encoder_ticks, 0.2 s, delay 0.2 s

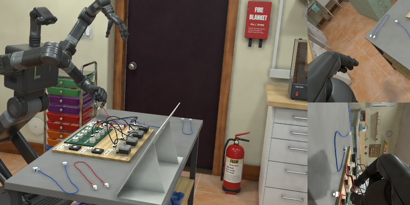R joints 114 2 -124 107 -140 98 -101, 531 -54 926, 45 -68 -58, 89 36 27, 1, tips 14 35 124, 16 58 126, 7 44 66, -10 42 58, -22 41 53. L joints 4 137 39 99 123 -76 35, 406 268 1261, 0 0 -100, -100 0 0, 96, tips 15 12 123, 21 -106 124, 4 -106 125, -13 -107 122, -28 -104 102. Torso joints 231. Base. Camera 1751 -1759 1498, -45 86 -25, 88 48 5
3347,2072,637,3262,459,3167,898,1,14,35,124,16,58,126,7,44,66,-10,42,58,-22,41,53,2090,3602,2496,3173,3451,1178,2449,96,15,12,123,21,-106,124,4,-106,125,-13,-107,122,-28,-104,102,231,0,0,2048

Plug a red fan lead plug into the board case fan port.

3369,2092,644,3271,465,3154,883,0,15,40,123,17,52,124,7,44,66,-10,42,59,-21,40,54,2090,3602,2496,3173,3452,1178,2450,96,15,12,123,21,-106,124,4,-106,125,-13,-107,122,-28,-104,102,231,0,0,2048
